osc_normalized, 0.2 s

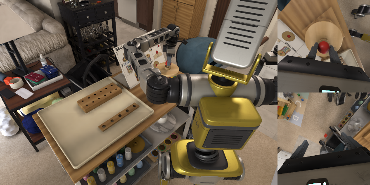R 298 -358 294, 0 0 -100, 0 100 0, 110. L 519 122 217, 0 0 -100, -100 5 0, 37. Base. Camera -483 281 858, 74 2 -67, 3 -100 0

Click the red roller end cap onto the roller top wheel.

[0.000, 0.000, 0.000, 0.000, 0.000, 0.000, -1.00, -0.004, -0.001, -0.023, 0.000, 0.000, 0.000, 0.51, 0.000, 0.000, 0.000]
